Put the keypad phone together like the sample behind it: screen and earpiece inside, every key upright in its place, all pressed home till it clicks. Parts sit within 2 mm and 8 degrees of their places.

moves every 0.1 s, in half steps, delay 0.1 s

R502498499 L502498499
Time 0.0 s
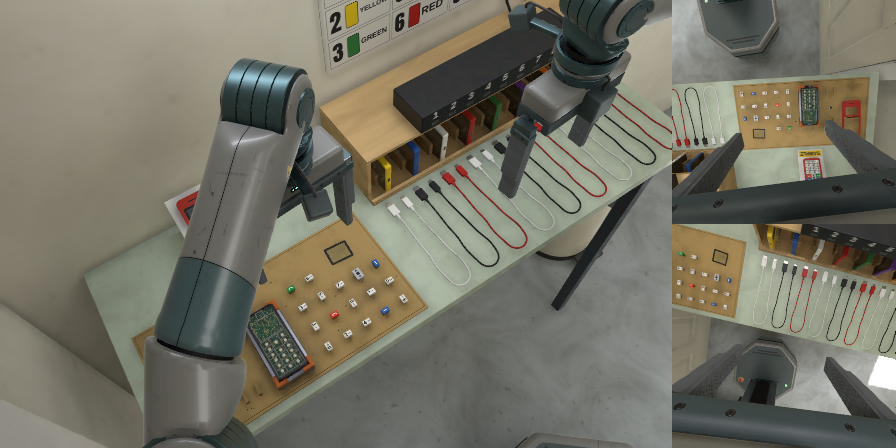C558 R561660373500600500580500560128e639607404 L478661344500600500420500440128e462628268

B502497500
B509488500
B517476500
R506502508 B525466500
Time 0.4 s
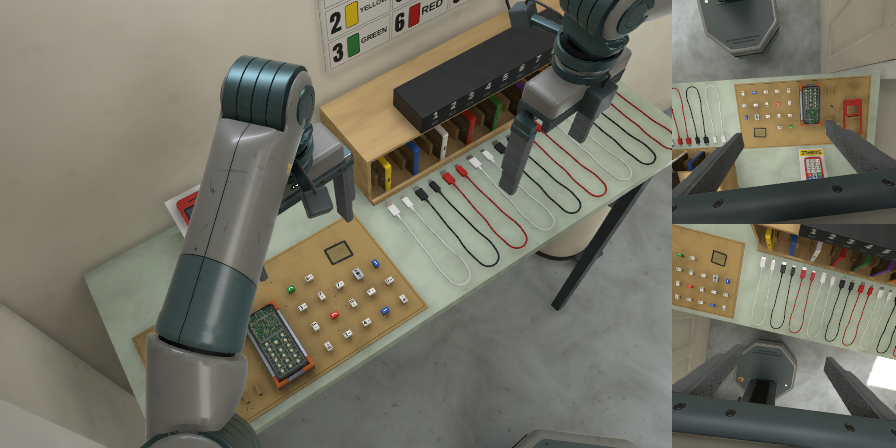C558 R562659377500600501580499560128e641608409 L479660348501600501420501439128e464628274

B531458499
B535452499
B536449500
B536451500
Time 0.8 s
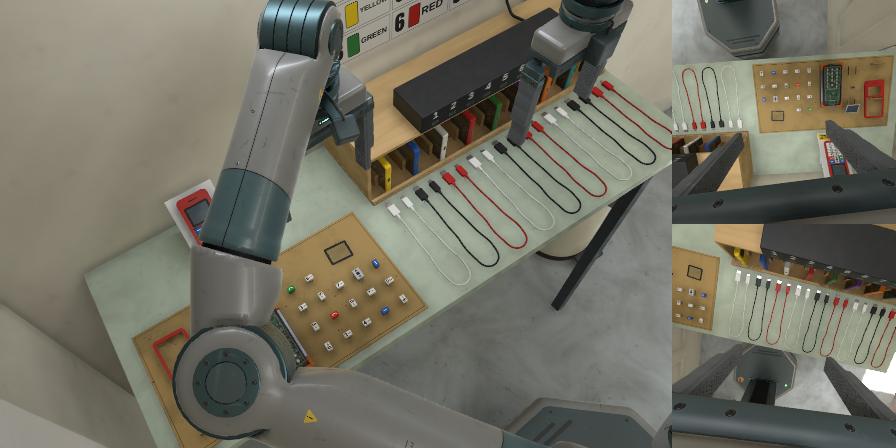C558 R570660402500600500580500560128e648608432 L487661373500600500420500440128e471628297

B533455500
B527463499
B520472500
B512483500
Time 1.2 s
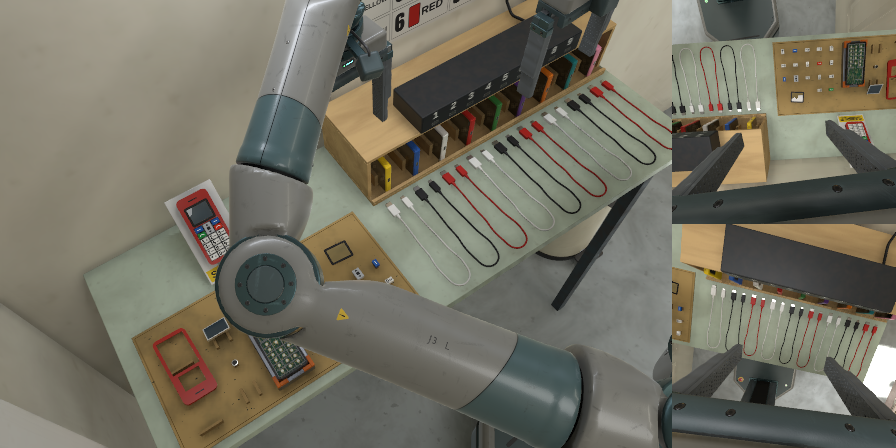C558 R576660422500600500580500560128e654607451 L493661393500600499420500440128e477628316

hold
hold
hold
hold
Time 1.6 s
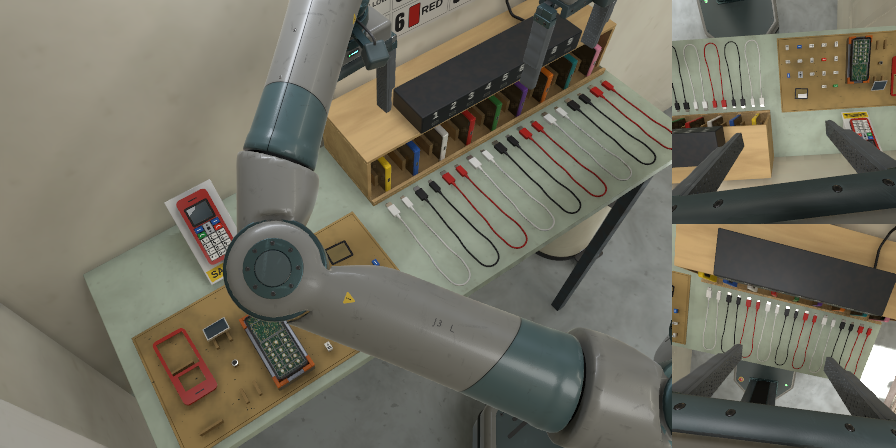C558 R577659421500600501580500560128e654607453 L493660393500600500420500440128e477628318

hold
hold
hold
hold
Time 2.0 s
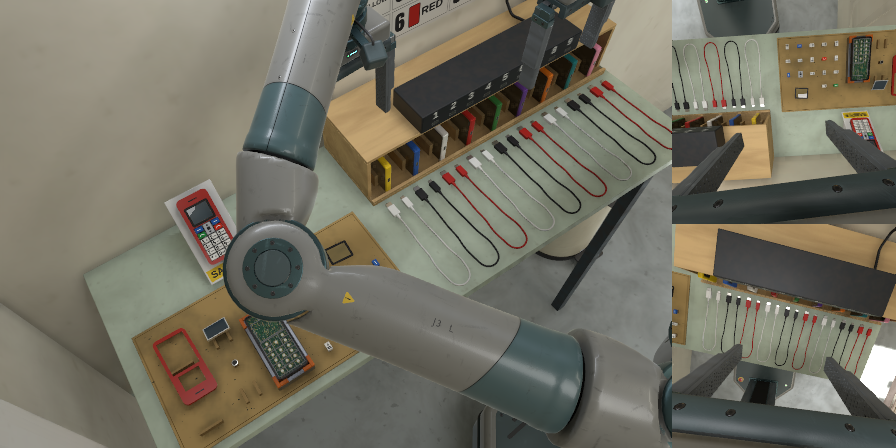C558 R577660423500600500580500560128e654607453 L494661394500600500420500440128e477628318

hold
hold
hold
L494506487500500500460e497496488
L482514471500500500460e491488462
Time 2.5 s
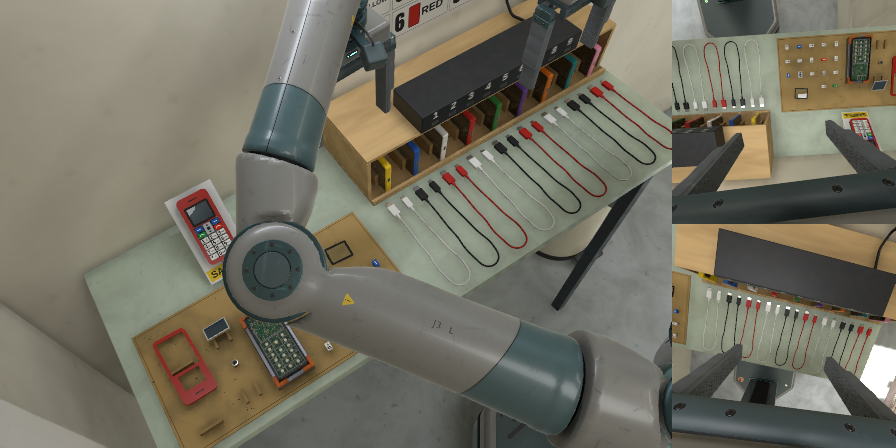C558 R577660422500600500580500560128e654607453 L493661394500600500420500440128e477628318

L462526449500498500460e484484435
L445534433500498500464e481480411
L430544416500496500500e482478393
L422552404e483488382
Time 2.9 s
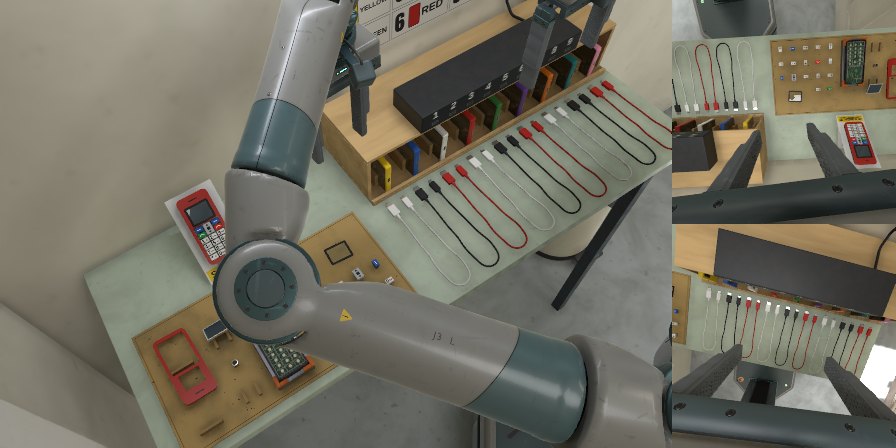C558 R577660422500600500580500560128e654607453 L487665386500600500421500439056e474624305

L417558393500496500500e482510380
L413560389500496500500e483532382
L411558390500496500500e486542389
L411556394500496500500
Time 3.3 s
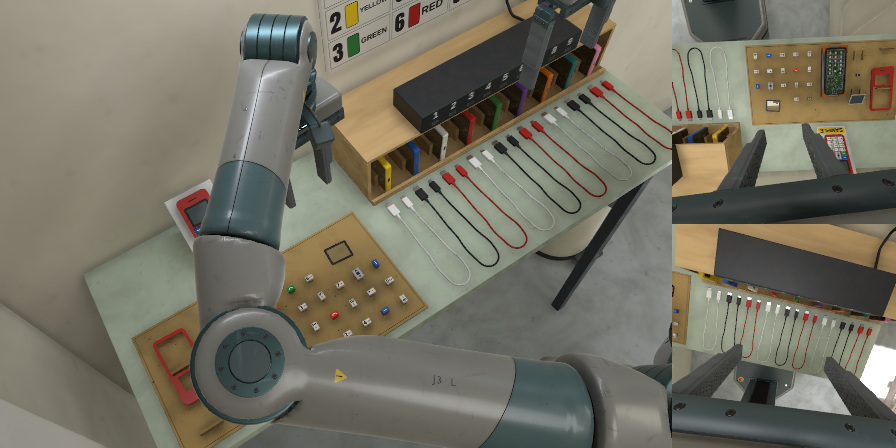C558 R576660422500600500580500560128e654607453 L474674370500600500422500437056e472627285

L419552402
L428546411499496503500
L443538428
L455528444
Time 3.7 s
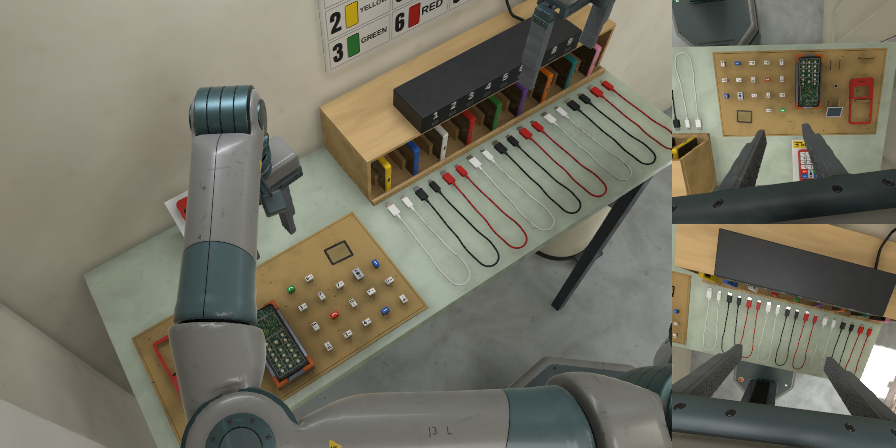C558 R576660422500600500580500560128e654607453 L461682355500600500423500436056e471633271

L474516466
L487506482
hold
hold
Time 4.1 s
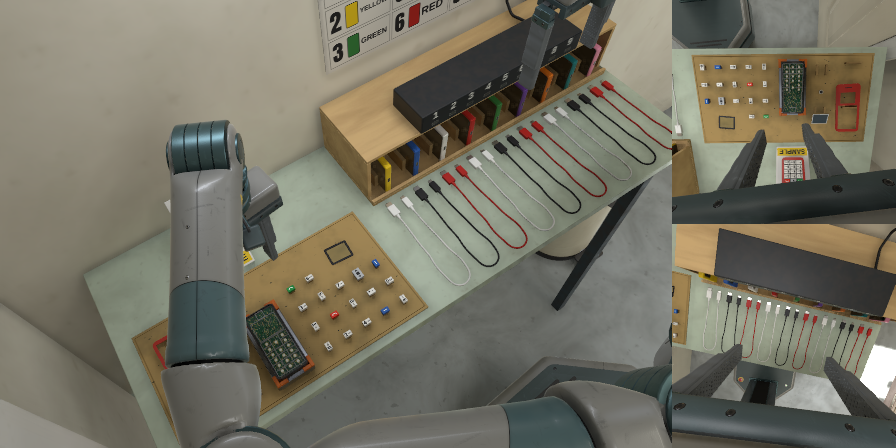C558 R576660422500600500580500560128e654607453 L456686350500600500424500436056e471635268

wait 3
L504496500
L506494499
hold
hold
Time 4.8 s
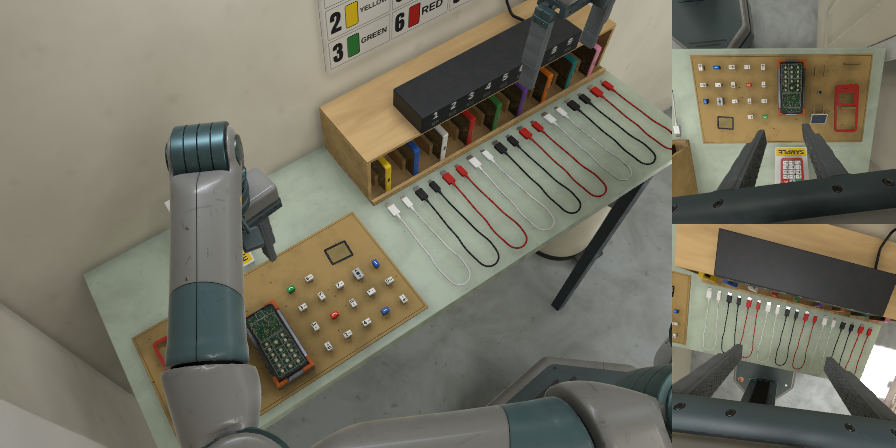C558 R576660422500600500580500560128e654607453 L456685349499600500424499435056e472635268

hold
hold
L502500499502492499503
L500504500503482501500
L495510498504468503495
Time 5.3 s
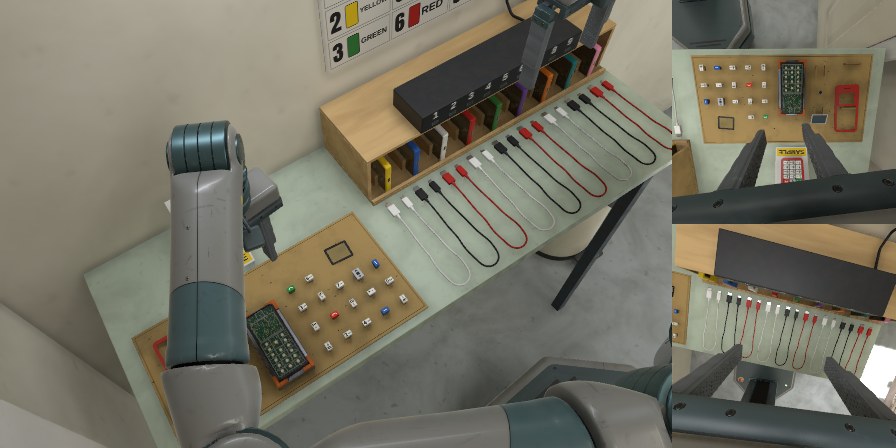C558 R576660422500600500580500560128e654607453 L456685349500600500425500434059e472635267

L492514497505454506500
L488518494506440508500e502506486
L485522492505430511500e502504486
L480526492506418513500e501504493
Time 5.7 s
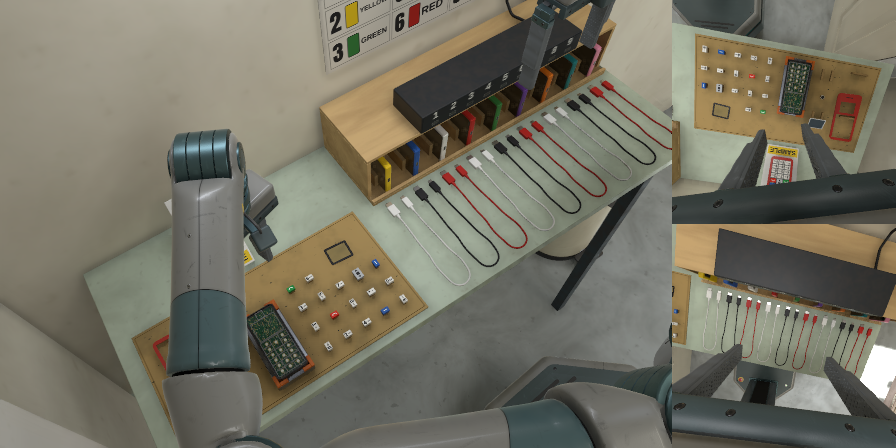C558 R576660422500600500580500560128e654608453 L454688349496600502444500417055e472636265

L479528493504410513500e500506496
L475532494503402516500e498508505
L471534492502396517500e496508515
L471534490500392518500e495504527
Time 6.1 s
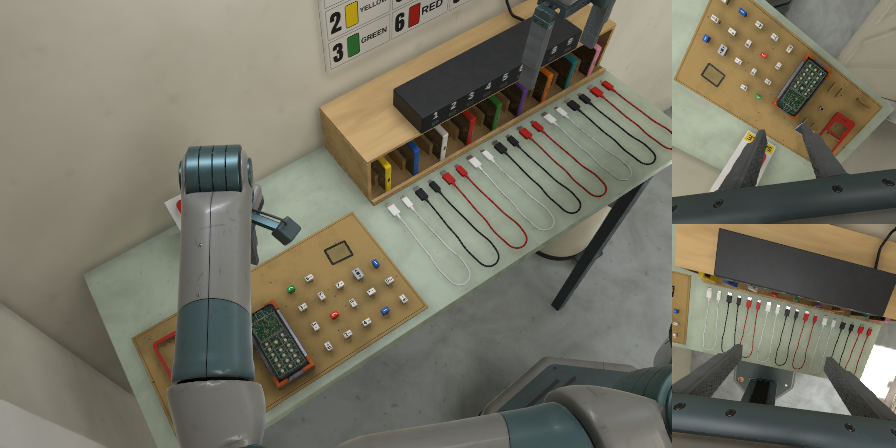C558 R576660422500600500580500560128e654607453 L450693348488599500489499401055e472637265

L472536489498388519500
L472536489494384519500
L472538489491382518500
L471538490488382517500
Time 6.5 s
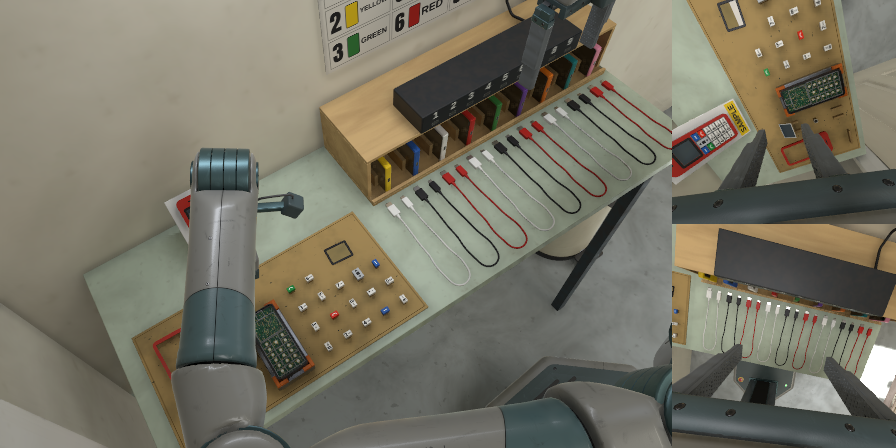C558 R576660422500600500580500560128e654608453 L446699347482598489548499412055e471638271

L472538489486382513500
L472536489486384511500
L474536488485388510500e496512589
L475534490484394508500e500512582
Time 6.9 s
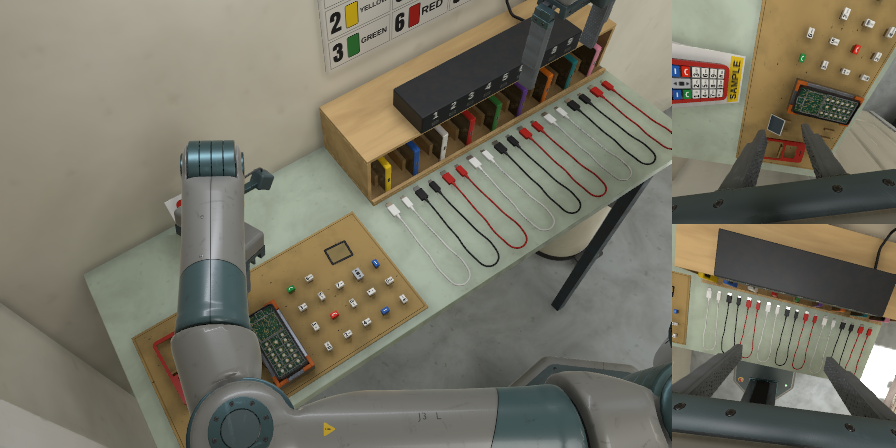C558 R576660422500600500580500560128e654608453 L440706345489595472591498459055e470640283

L476532492482400504500e505500584
L476528492486406503500e504504582
L479524493487414500500
L480520492489424501500
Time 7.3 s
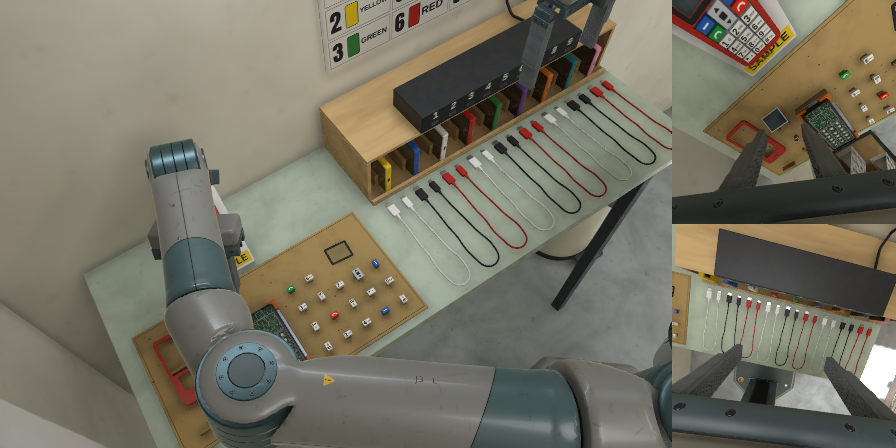C558 R576660422500600500580500560128e654608453 L436711344506592461599498513055e470641295

L483518493490434498500
L488514494493448499500
L494512496495462498500
L496518497496478500500
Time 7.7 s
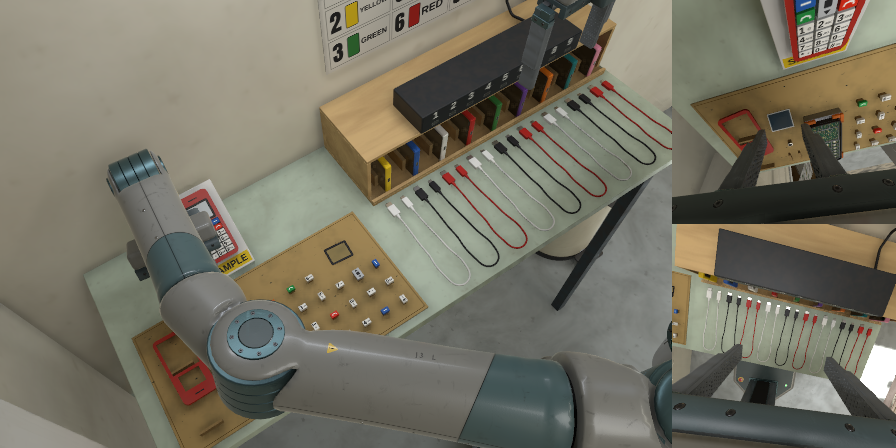C558 R576660422500600500580500560128e654608453 L433714343522590461588499547055e471644302

L499528498498488501500
L501534497
L501530497
L504520498
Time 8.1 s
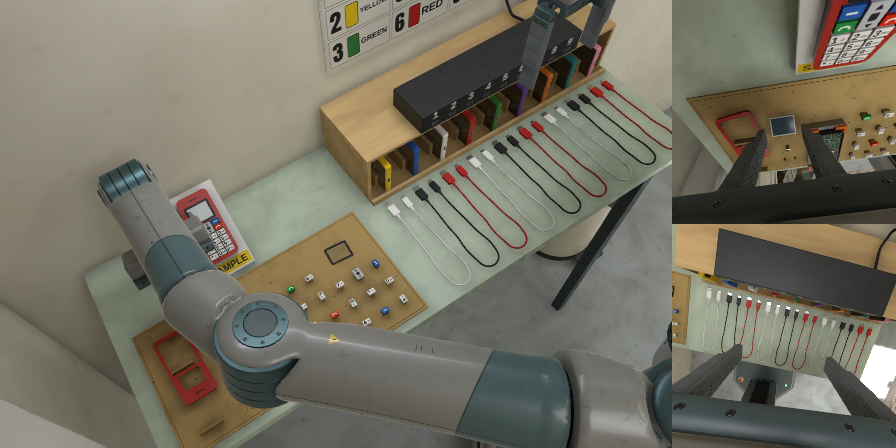C558 R576660422500600500580500560128e654608453 L432719343525589462585499553055e471647304

L504508498
hold
hold
L505502497498500501500
L506506495497500499500
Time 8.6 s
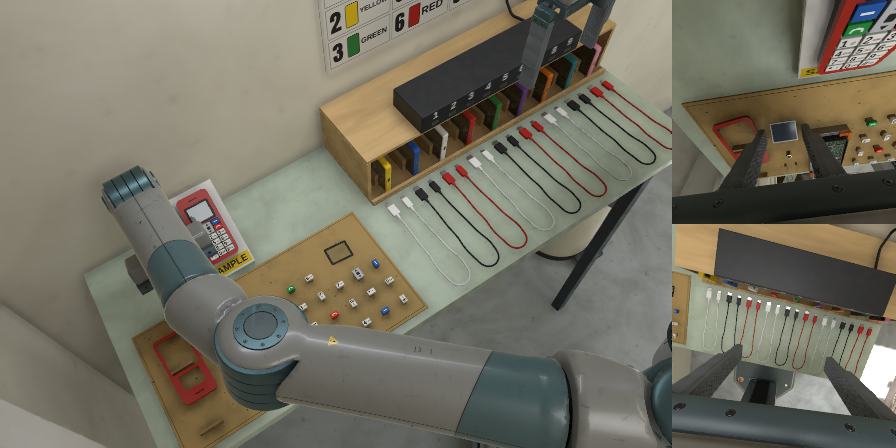C558 R576660422500600500580500560128e654608453 L432721342524589462585499553055e471648303

L508510494
L508510494
L506508495
L506504495
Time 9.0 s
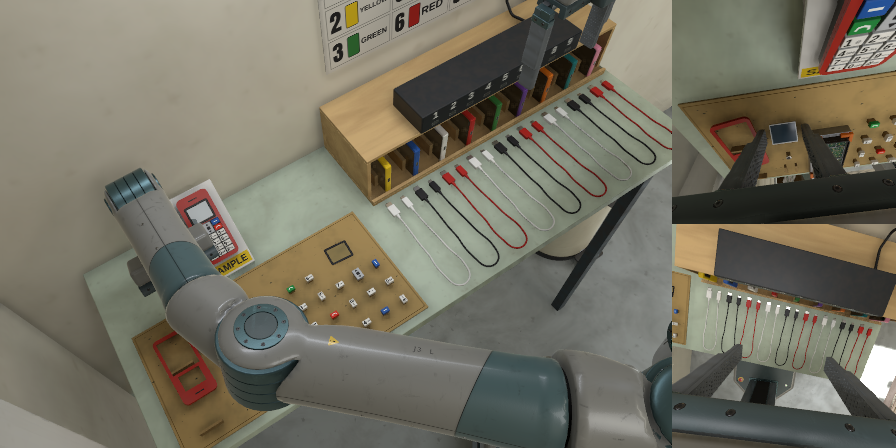C558 R576660422500600500580500560128e654608453 L433723342525589461585500553055e471649303

hold
hold
hold
L504498498500500500483
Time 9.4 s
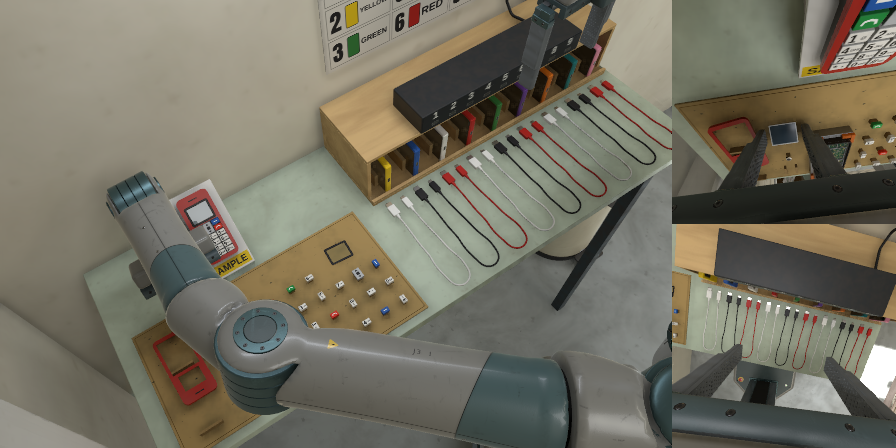C558 R576660422500600500580500560128e654608453 L433723341525589461585500553055e471649303

hold
hold
hold
L503494501
L503486501500500500495
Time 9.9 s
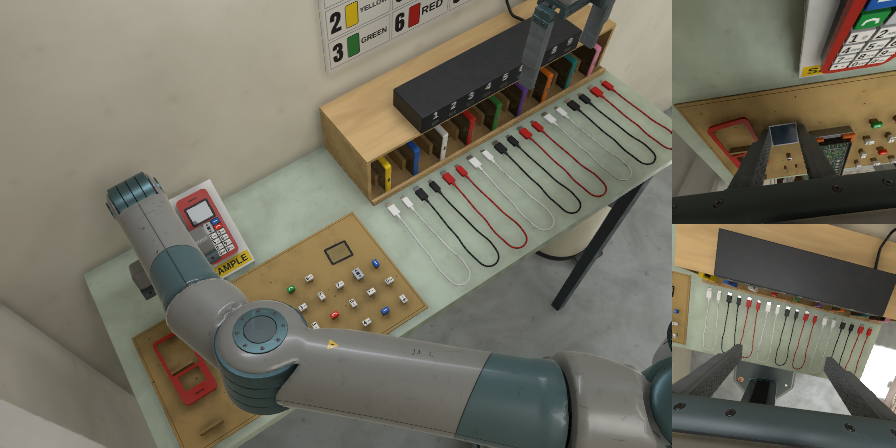C558 R576660422500600500580500560128e654608453 L433723341525589461585500553041e471649303

L505472502501500502500
L515456499504500505500
L528444498511500508500
L544452494520500513500
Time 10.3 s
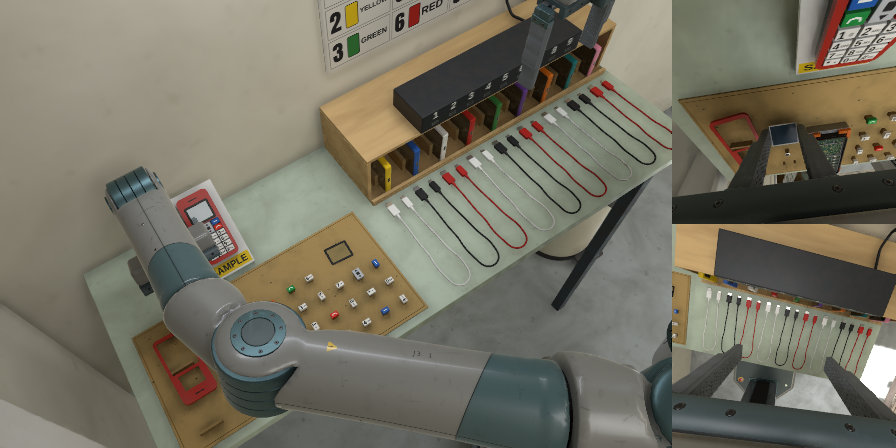C558 R576660422500600500580500560128e654608453 L434718341523590463585500553041e471646299

L559468494528500517500
L571482495535500521500
L577490494540500523500
L578494496540500523500
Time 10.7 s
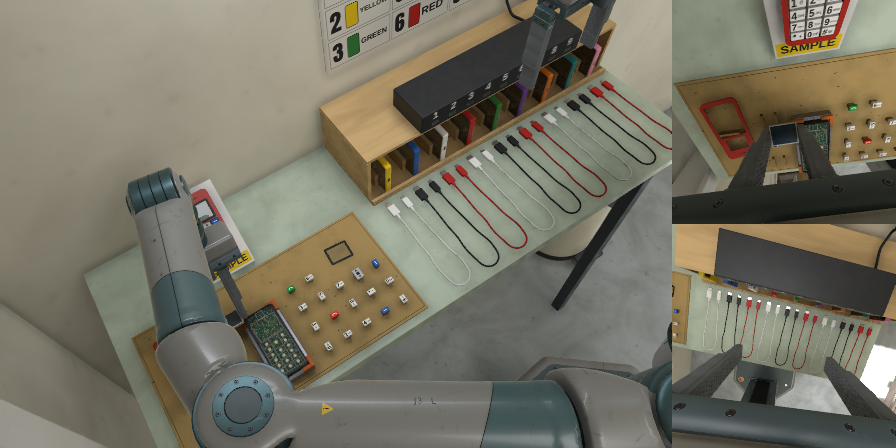C558 R576660422500600500580500560128e654608453 L444715341512597478585502553041e470643277

L576498496539500521500
L565504497533500517500
L555510498526500512500
L535512499517500507500
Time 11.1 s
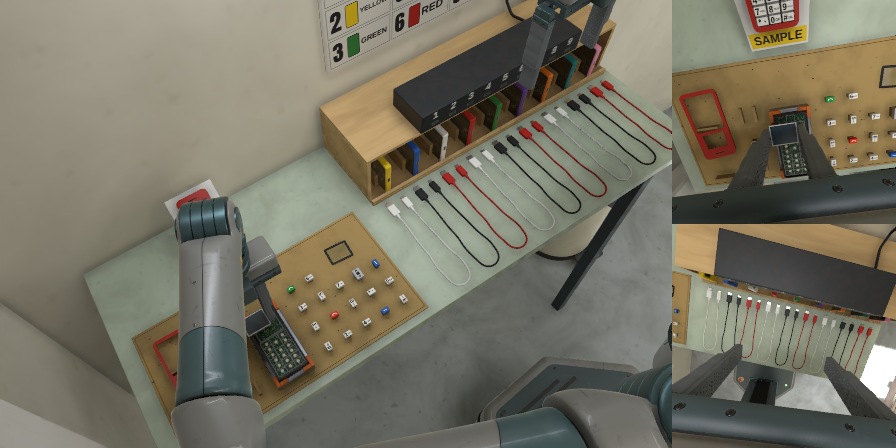C558 R577660422500600500580500560128e654608453 L454715340501600496585501553041e472644260

L518510500
L507506501
hold
hold
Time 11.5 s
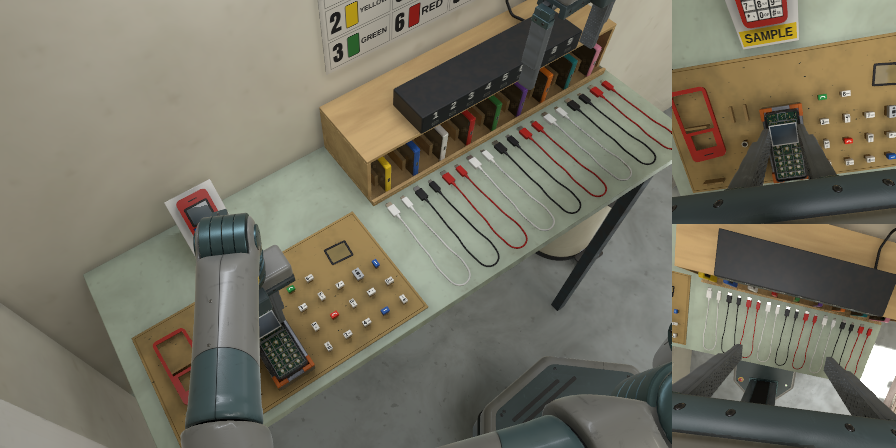C558 R576660422500600500580500560128e654608453 L456717340500600500585500553041e473645256

hold
L504500498
L504504498
L504506498
L504508498e499496503
hold
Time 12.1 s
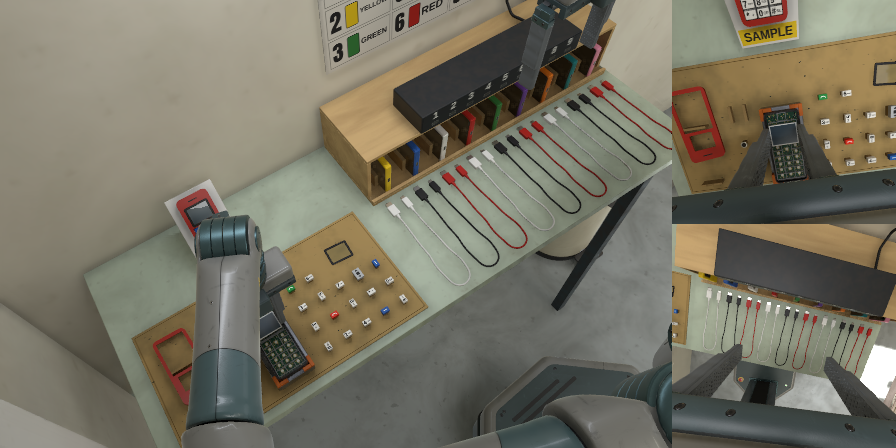C558 R576660422500600500580500560128e654608453 L456718340500600500585500553041e473646256

hold
hold
hold
hold
L502498499500500500514
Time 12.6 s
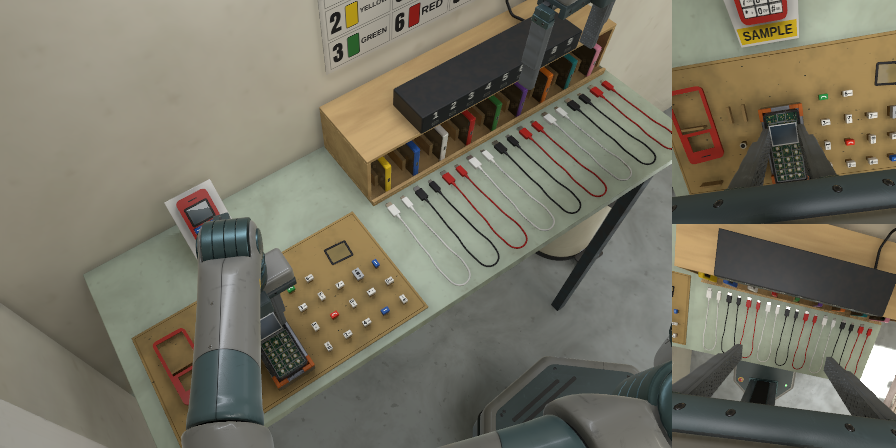C558 R576660422500600500580500560128e654607453 L456719340500600500585500553041e473645256

L502498499500500500509
hold
hold
L503494501
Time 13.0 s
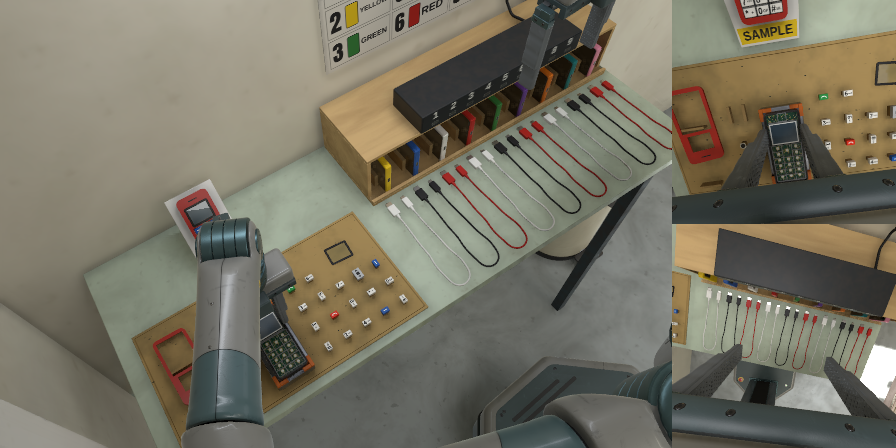C558 R576660422500600500580500560128e654607453 L456719340500600500585500553050e473645256

L503486501
L495482494
L479482484
L468488475
L468492475
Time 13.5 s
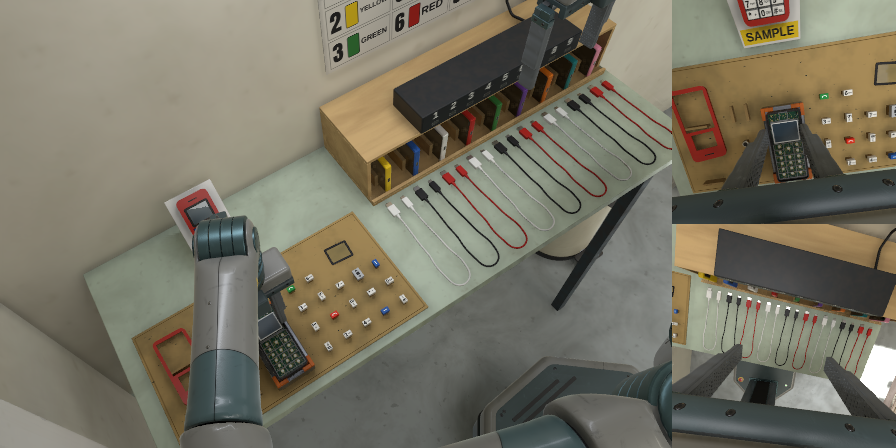C558 R576660422500600500580500560128e654607453 L454717339500600500585500553050e473645255

L476502483
L488514490
L496522497
L502522499
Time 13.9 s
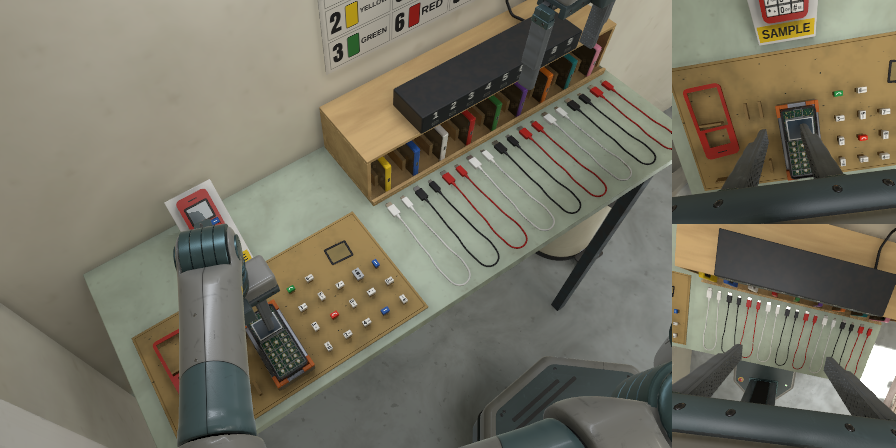C558 R576660422500600500580500560128e654607453 L450718336500600500585500553050e474646254

L503516501
hold
L502506499
L502496499
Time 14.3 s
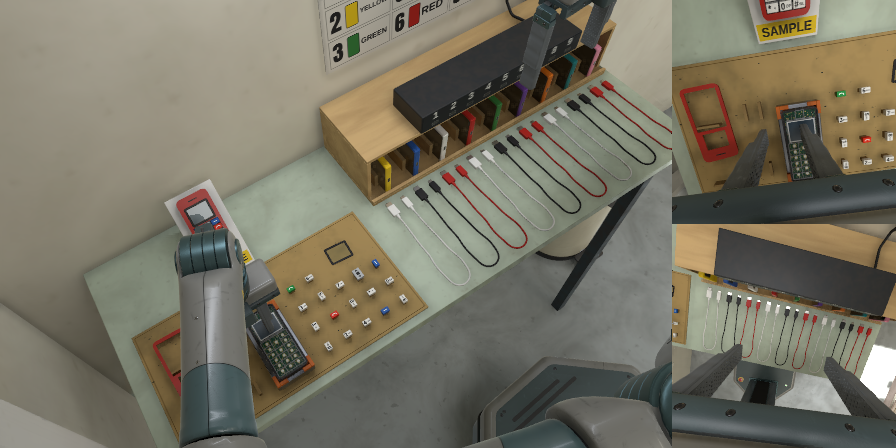C558 R577660422500600500580500560128e654607453 L450719336500600501585499553050e474646254

L502490499
hold
hold
L504492498
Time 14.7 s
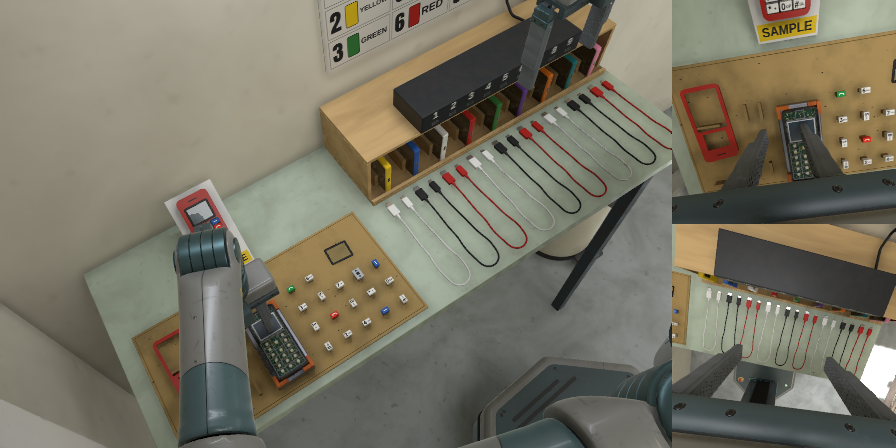C558 R576660422500600500580500560128e654607453 L450718336500600500585500553050e474646254

hold
hold
hold
L489492481500500500472
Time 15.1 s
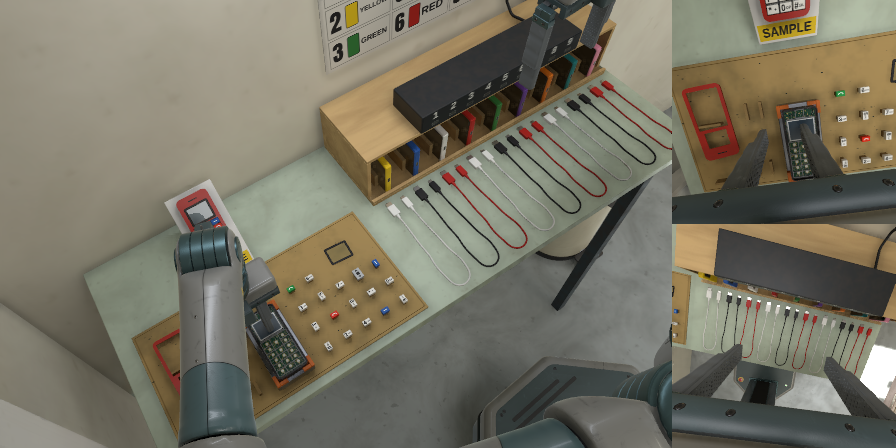C558 R576660422500600500580500560128e654607453 L450718336500600500585500553050e474646254

L475492463
L462504445
L460522441
L471532454
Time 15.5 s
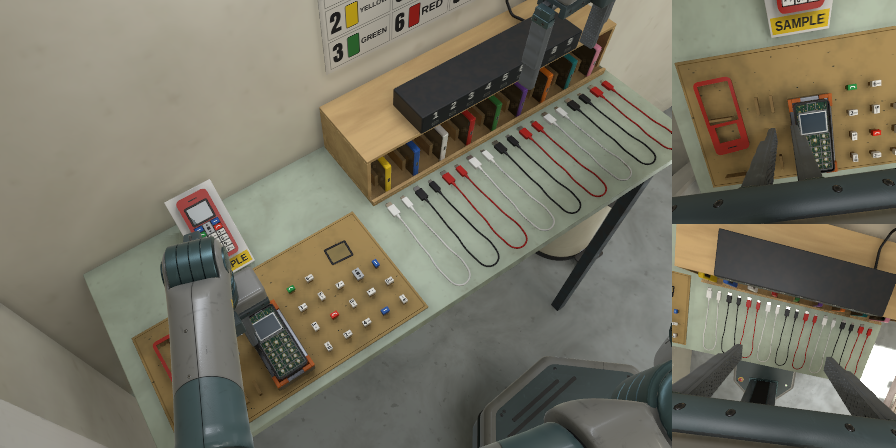C558 R576660422500600500580500560128e654607453 L445719329500600500585500553022e475646249

L483532475
L495524489
L501514497
hold
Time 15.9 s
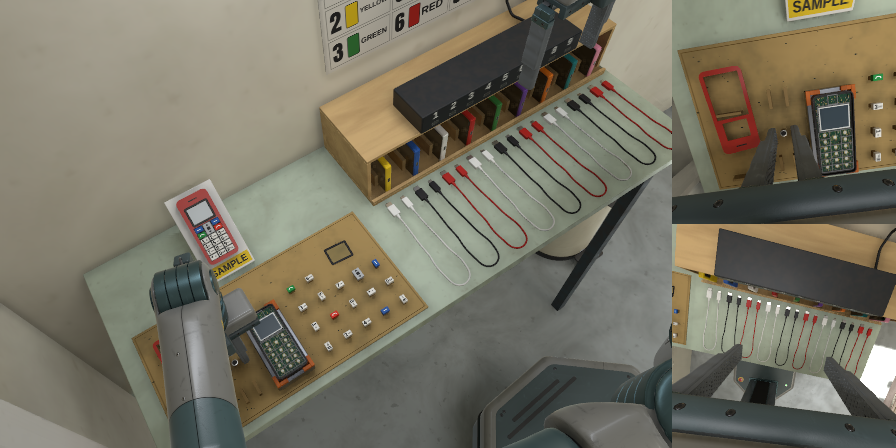C558 R576660422500600500580500560128e654607453 L443723326500600500585500553022e476648247

hold
hold
hold
L503498501500500500478
hold
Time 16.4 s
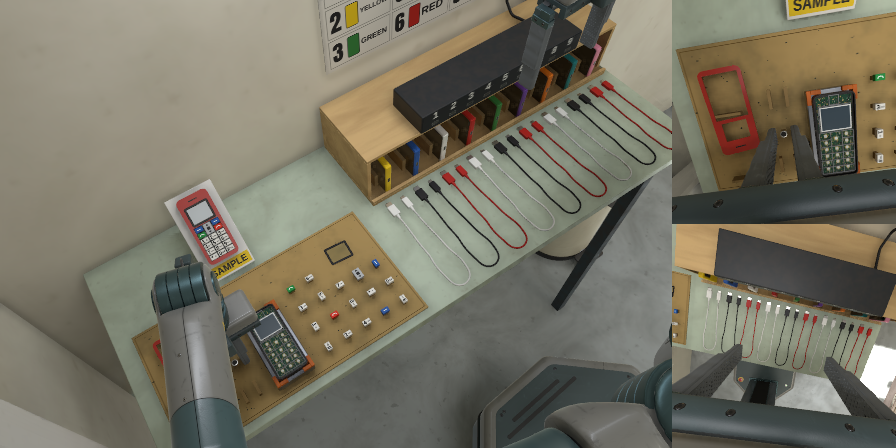C558 R576660422500600500580500560128e654607453 L443724326500600500585500553018e476648247

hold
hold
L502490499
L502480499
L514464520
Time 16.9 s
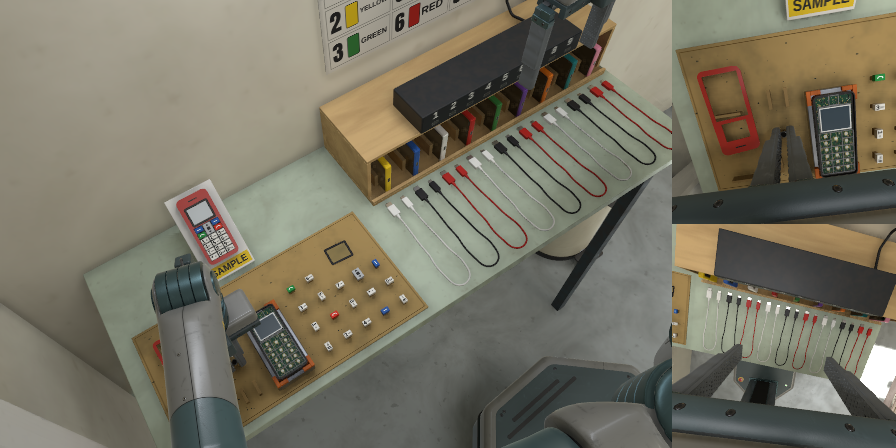C558 R576660422500600500580500560128e654607453 L443723326500600500585500553009e476648248

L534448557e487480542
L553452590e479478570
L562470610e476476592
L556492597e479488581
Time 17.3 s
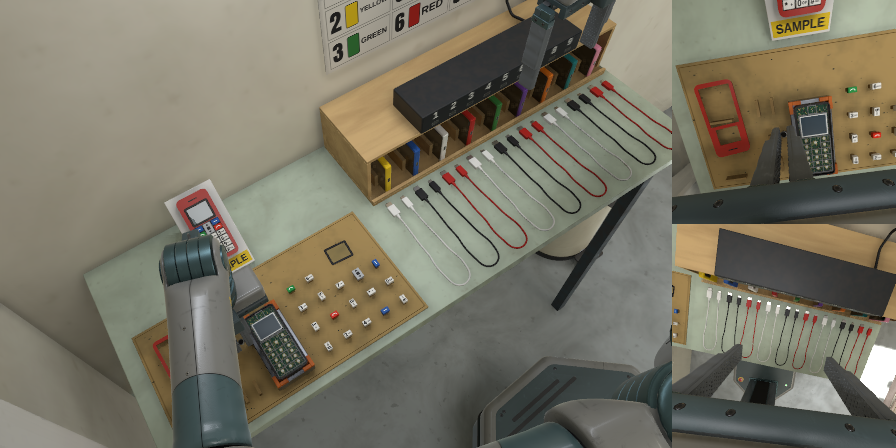C558 R576660422500600500580500560128e654607453 L449716337500600500585500553011e473645255

L538502564
L519502531
hold
hold
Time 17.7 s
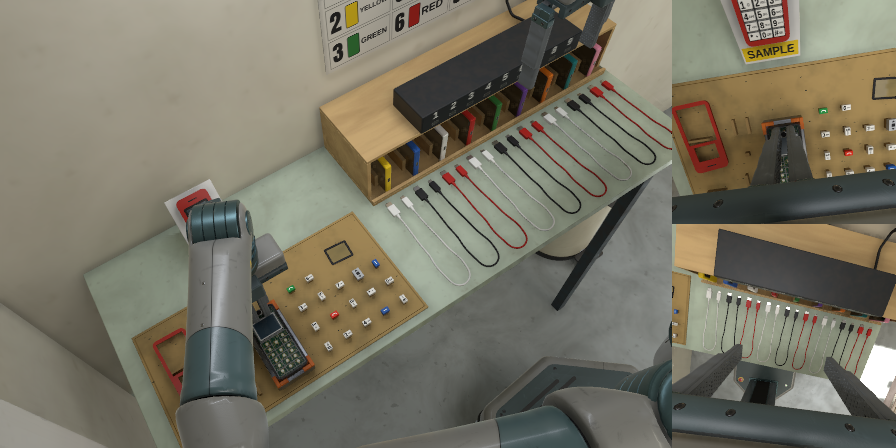C558 R576660422500600500580500560128e654607453 L453717345500600500585500553009e472644262

L503498501
hold
hold
hold
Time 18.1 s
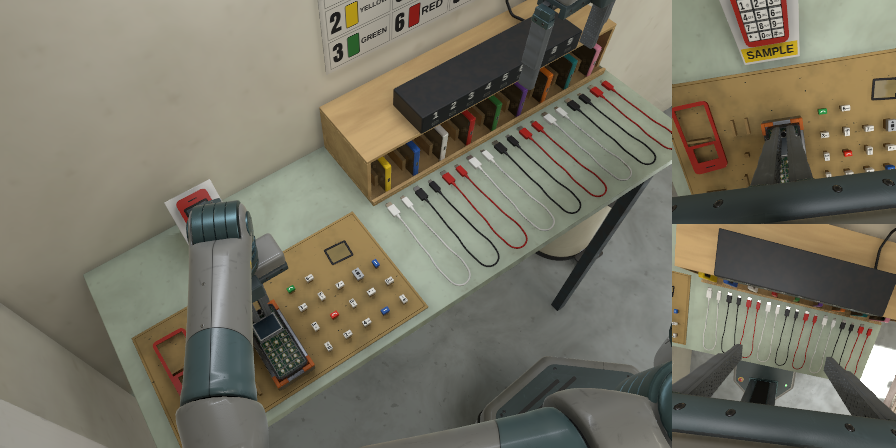C558 R576660422500600500580500560128e654607453 L453717345500600500585500553009e472644262

L502500499
L499504498
L500506500
L500506500
hold
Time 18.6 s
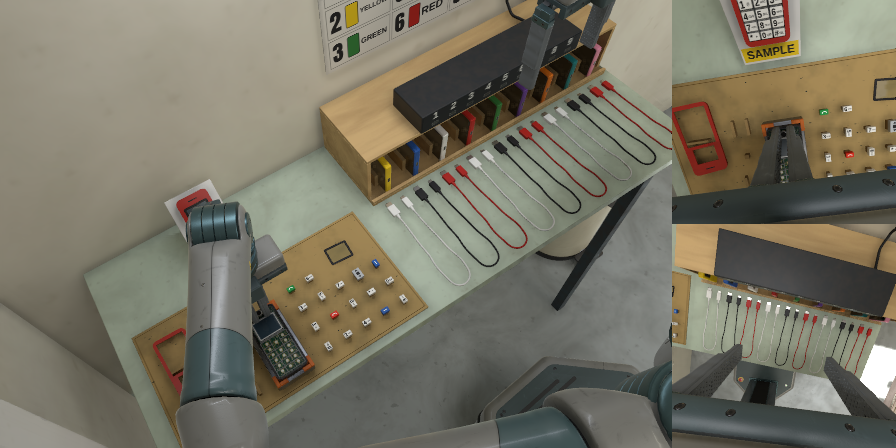C558 R576660422500600500580500560128e654607453 L453718345500600500585500553009e472645262

hold
hold
hold
L504498498501500502514
L504498498501500502513
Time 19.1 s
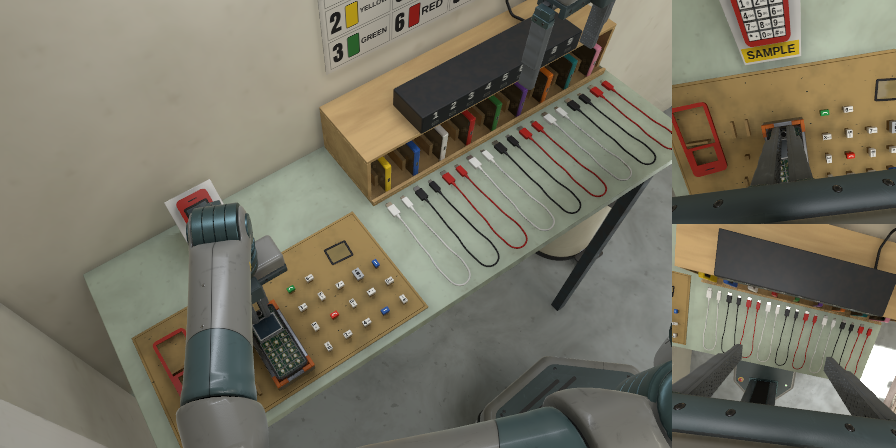C558 R576660422500600500580500560128e654607453 L452719345500600500585500553018e472645262

hold
hold
L503494501
L505490502
L512488506
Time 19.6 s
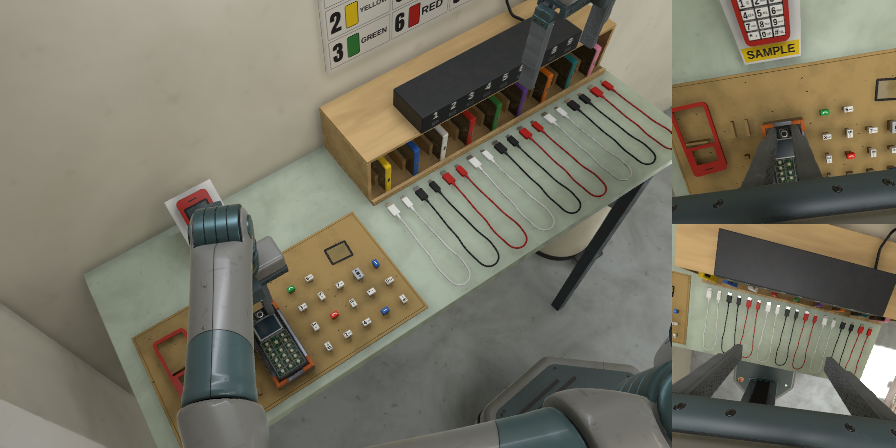C558 R576660422500600500580500560128e654607453 L453719345500600500585500553022e472645262

L524488508
L527496509
L521506507
L511516504
